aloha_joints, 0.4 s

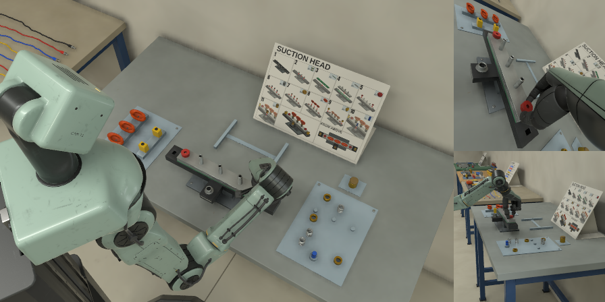R joints -6 6 118 34 -103 -51, 485 162 111, 0 0 -100, 32 95 0, 12, tips 20 34 149, 20 77 150, 8 52 88, -13 48 79. Torso joints 730. Base. Camera 104 -464 1326, 24 54 -81, 89 -45 -4
[-0.104, 0.105, 2.053, 0.595, -1.805, -0.889, 0.10, 0.020, 0.034, 0.149, 0.020, 0.077, 0.150, 0.008, 0.052, 0.088, -0.013, 0.048, 0.079, 0.730, 0.000, 0.000, 0.000]

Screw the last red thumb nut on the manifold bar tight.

[-0.110, 0.084, 2.079, 0.563, -1.773, -0.828, 0.00, 0.022, 0.063, 0.138, 0.026, 0.048, 0.139, 0.008, 0.053, 0.082, -0.013, 0.048, 0.073, 0.730, 0.000, 0.000, 0.000]
